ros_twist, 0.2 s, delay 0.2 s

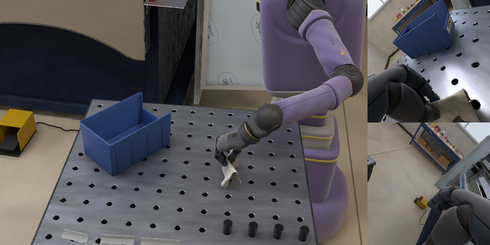R 412 37 1144, 0 0 -100, 100 0 0, 83, tips 17 -11 104, 26 92 107, 7 92 107. L 272 725 868, 2 -2 -100, -100 -9 -1, 0, tips 16 -28 106, 26 -42 107, 7 -42 107. Camera 217 1809 1815, 13 -79 -60, -98 -18 2

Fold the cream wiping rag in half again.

right_twist: {linear: {x: 0.000, y: 0.000, z: 0.000}, angular: {x: 0.00, y: 0.00, z: 0.00}}
right_gripper: {position: 0.083}
right_thumb: {thumb_x: 0.000, thumb_y: 0.000, thumb_z: 0.000}
right_index: {index_x: 0.000, index_y: 0.000, index_z: 0.000}
right_middle: {middle_x: 0.000, middle_y: 0.000, middle_z: 0.000}
left_twist: {linear: {x: 0.001, y: 0.000, z: 0.004}, angular: {x: 0.00, y: 0.00, z: 0.00}}
left_gripper: {position: 0.000}
left_thumb: {thumb_x: 0.000, thumb_y: 0.000, thumb_z: 0.000}
left_index: {index_x: 0.000, index_y: 0.000, index_z: 0.000}
left_middle: {middle_x: 0.000, middle_y: 0.000, middle_z: 0.000}
